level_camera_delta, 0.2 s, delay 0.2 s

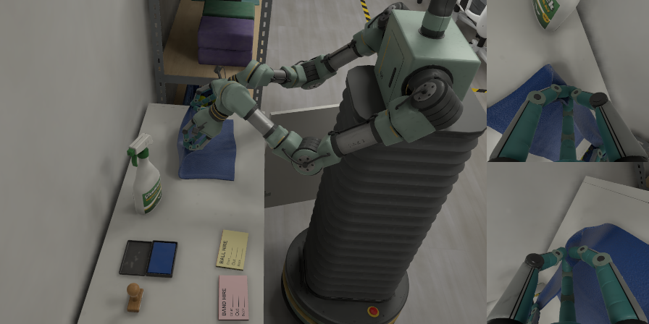R -106 947 1270, -81 58 -1, 58 81 -5, 3, tips 0 -9 148, 9 4 146, -8 4 146. L -115 947 1065, -57 82 2, -82 -57 0, 0, tips 0 6 147, 6 -1 145, -11 -6 146. Camera 1929, 4 69 72, 100 -6 0

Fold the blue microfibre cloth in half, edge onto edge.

R558523508503495474521t500526483i472485479m528485478 L565522506499497495523t500475483i475511480m528516479
